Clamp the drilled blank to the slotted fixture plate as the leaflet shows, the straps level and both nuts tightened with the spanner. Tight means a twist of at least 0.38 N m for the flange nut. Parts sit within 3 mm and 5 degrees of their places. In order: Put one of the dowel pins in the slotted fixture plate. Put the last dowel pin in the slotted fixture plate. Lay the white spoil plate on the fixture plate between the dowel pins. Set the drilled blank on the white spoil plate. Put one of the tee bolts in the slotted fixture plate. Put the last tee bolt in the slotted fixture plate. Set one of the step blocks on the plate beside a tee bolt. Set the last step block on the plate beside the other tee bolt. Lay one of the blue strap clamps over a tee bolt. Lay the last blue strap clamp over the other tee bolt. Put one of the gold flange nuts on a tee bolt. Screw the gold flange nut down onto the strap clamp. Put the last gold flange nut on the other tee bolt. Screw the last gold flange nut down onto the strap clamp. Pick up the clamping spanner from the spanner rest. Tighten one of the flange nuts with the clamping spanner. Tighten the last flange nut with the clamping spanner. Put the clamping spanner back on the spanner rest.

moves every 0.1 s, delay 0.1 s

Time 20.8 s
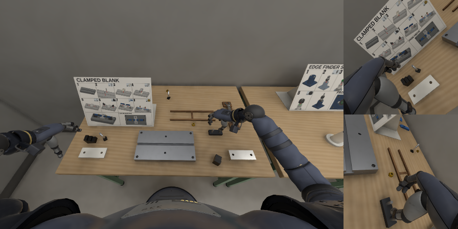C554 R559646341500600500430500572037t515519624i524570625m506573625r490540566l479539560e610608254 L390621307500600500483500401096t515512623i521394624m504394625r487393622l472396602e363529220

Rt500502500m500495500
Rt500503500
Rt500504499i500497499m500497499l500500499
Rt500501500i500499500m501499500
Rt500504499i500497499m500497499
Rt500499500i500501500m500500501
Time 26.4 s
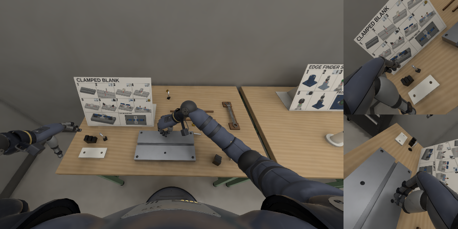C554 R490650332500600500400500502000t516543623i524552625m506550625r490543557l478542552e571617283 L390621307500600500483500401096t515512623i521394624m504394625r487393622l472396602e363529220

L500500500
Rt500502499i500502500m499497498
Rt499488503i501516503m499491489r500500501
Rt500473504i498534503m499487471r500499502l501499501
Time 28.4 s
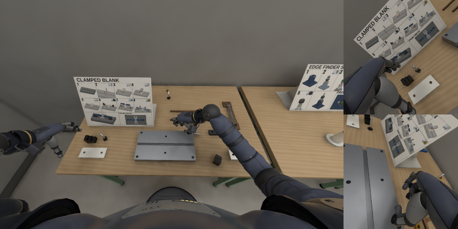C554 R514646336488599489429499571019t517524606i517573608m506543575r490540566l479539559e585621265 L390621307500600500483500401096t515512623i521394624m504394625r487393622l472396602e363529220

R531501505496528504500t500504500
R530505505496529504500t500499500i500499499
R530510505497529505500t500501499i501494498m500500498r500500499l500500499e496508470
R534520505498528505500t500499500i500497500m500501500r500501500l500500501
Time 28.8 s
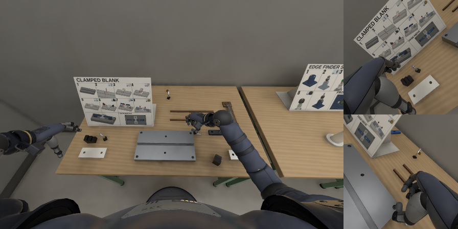C554 R527648338476597491465500594014t517526606i517567607m506543574r490540566l479539559e586624253 L390621307500600500483500401096t515512623i521394624m504394625r487393622l472396602e363529220

R537529504499526504500t500503499i500496499m500500499l500499500
R530528503499520503500t502512496i502490496m500500498r500501498l500500498
R520520503500513502500t500503499i500497499m500500501r500499500l500500499
R510511502500507501500t501507498i501494498m500500499r500500498l500501498
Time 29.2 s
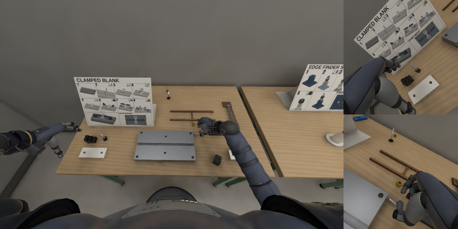C554 R539658340469595498495500600003t518533604i519559605m506543572r490541565l479539558e584626243 L390621307500600500483500401096t515512623i521394624m504394625r487393622l472396602e363529220

Rt500495503i499507503m500500502r500500501l500500502
Rr500500501
hold
hold
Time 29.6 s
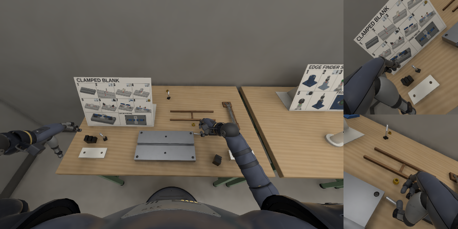C554 R540659340469595499497500600010t518529606i518565607m506543574r490540566l478539560e584626242 L390621307500600500483500401096t515512623i521394624m504394625r487393622l472396602e363529220

R500501500
R500509499500505500500
R500517497500510500500
R500518496500511500500
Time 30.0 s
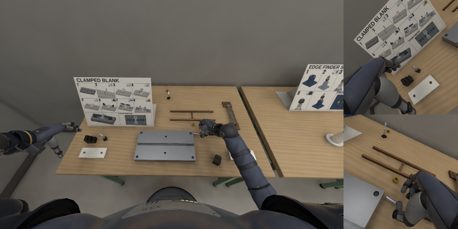C554 R540662340469595500502500600011t518529607i518566607m506543574r490540566l478539560e582626241 L390621307500600500483500401096t515512623i521394624m504394625r487393622l472396602e363529220

R500516497500509500500
R500515499500506500500
R501514500
R501508500
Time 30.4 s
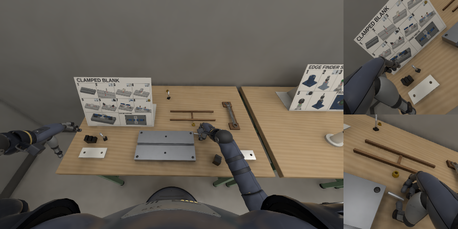C554 R540669339469595504514500599011t518529607i518566607m506543574r490540566l479539560e576629236 L390621307500600500483500401096t515512623i521394624m504394625r487393622l472396602e363529220

hold
hold
hold
Rt500505500i500495500
R500502499
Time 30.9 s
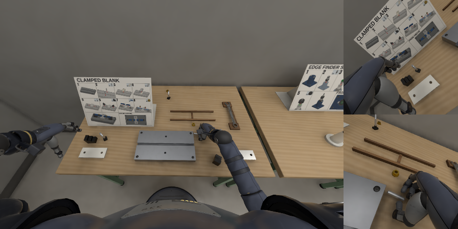C554 R541669339470595504514500599010t518529607i518565608m506543574r490540566l479539560e576629236 L390621307500600500483500401096t515512623i521394624m504394625r487393622l472396602e363529220

hold
R500501499i501495500
Ri501495500
Rt500501500
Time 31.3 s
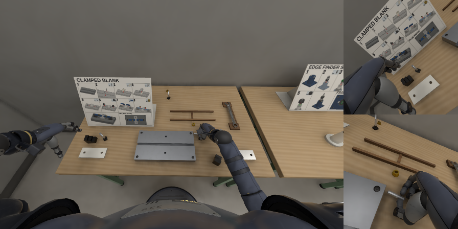C554 R540669339470595504514500599002t518534607i519559608m506543574r490540566l479539560e576629236 L390621307500600500483500401096t515512623i521394624m504394625r487393622l472396602e363529220

Rt499502500i500495500
Rt500503500i500495500
Rt500503500i500495500
Rt500500499i500499499l500500499
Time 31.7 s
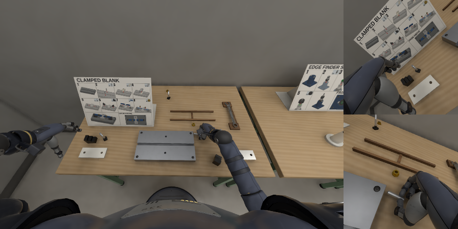C554 R540669339470595504513500599000t517535607i519555609m506543574r490540566l479539560e576629236 L390621307500600500483500401096t515512623i521394624m504394625r487393622l472396602e363529220

Rt501502497i501497497m500500498r500500498l500500498
Rt501503497i501496496m500500497r500500497l501500497
Ri501496498m500500497
Rt500505498i501495498m500500497r500500497l501501497
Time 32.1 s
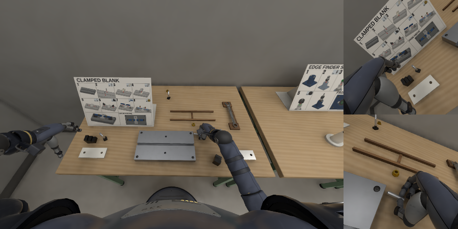C554 R540669339470595504513500599000t518535606i519555607m506543571r490540563l479539557e576629236 L390621307500600500483500401096t515512623i521394624m504394625r487393622l472396602e363529220

Rm500500497r500500497
Rm500500497l500500498
R500500500m500500497r500500497l500500498
hold
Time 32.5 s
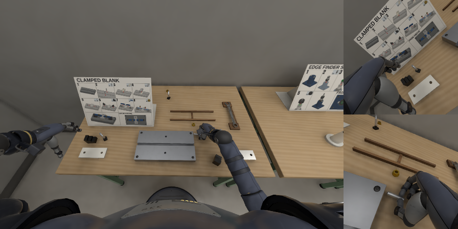C554 R540669339470595504513500599000t518535606i519555608m506543567r491540560l479540554e576629236 L390621307500600500483500401096t515512623i521394624m504394625r487393622l472396602e363529220

Rm500500497r500500497l500501498
Rt500503499i500497498m500500497r499501498l500501498
Rm500501498
R500497500t500502499m500501501r499502500l500500501
R500490500r500501502
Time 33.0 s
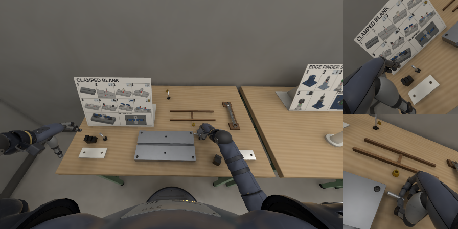C554 R540669339469595504513501599000t518535606i519555608m506544565r490541558l479541552e576629236 L390621307500600500483500401096t515512623i521394624m504394625r487393622l472396602e363529220

R501485500m500500503
R500483500501499499500l500500501
R497482498500498498500
R491480495500496496500
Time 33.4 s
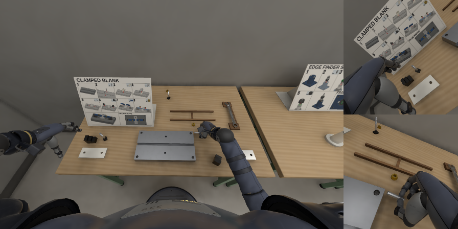C554 R540662339471596504512500599000t518535606i519555608m506544567r490542560l478541554e576628237 L390621307500600500483500401096t515512623i521394624m504394625r487393622l472396602e363529220

R487482493501492491500
R484487492503487486500
R483491492505484483500
R480492490505483482500
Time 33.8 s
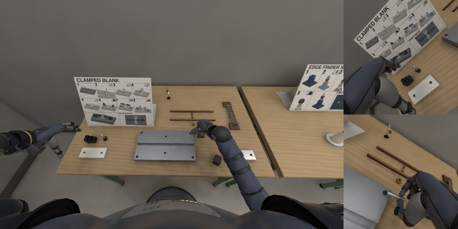C554 R534656335488599504495495600000t518535606i519555608m506544567r490542560l478541554e578628240 L390621307500600500483500401096t515512623i521394624m504394625r487393622l472396602e363529220

R478492488506482481500 L505501502500502500500
R475492486506482481500 L513505506500506500500
R474493485506482481500 L521509509500511500500
R473492485506482481500 L525511512501513500500
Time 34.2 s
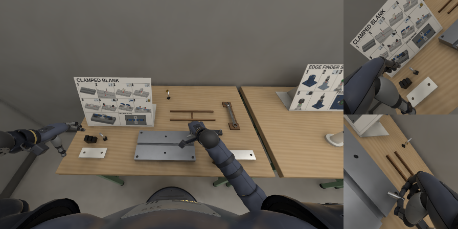C554 R525653330515598514467492594000t518535606i519555608m506544567r490542560l478541554e577628243 L395623309500600500475500403096t515512623i521394624m504394625r487393622l472396602e362532224

R473493484506482481500 L528511513500514500500
R473493484506482481500 L529511513500515500500
R474493484509482483500 L529511512500515500500
R475493483513482486500 L528511512500514500500
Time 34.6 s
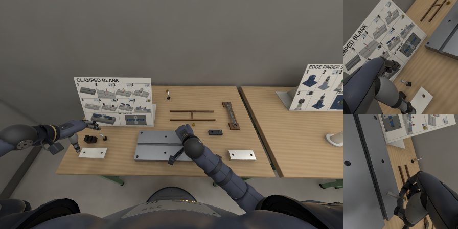C554 R514649324536588531441495581000t518535606i519555608m506544567r490542560l478541554e575629246 L407628314500600500454500411096t515512623i521394624m504394625r487393622l472396602e359542233

R476493482516482488500 L528511512500514500500
R477494482517482489500 L529511512501515500500
R477494482517482489500e508498498 L529511512501515500500
R477495483517482489500e509498500 L529511512500514500500
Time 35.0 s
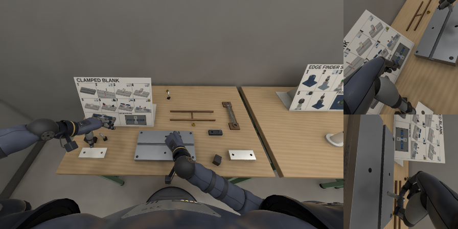C554 R504646318538570561421491560000t518535606i519555608m506544567r490542560l478541554e577628244 L419633320500600500436500423096t515512623i521394624m504394625r487393622l472396602e359554243

R479496485517482489500e509497501 L528512513500514500500
R481497486517482489500e510496502 L528511513500515500500
R484498488516483490500e511496504 L528511512500515500500
R486499489515484491500e510496505 L529511512500514500500e511522528
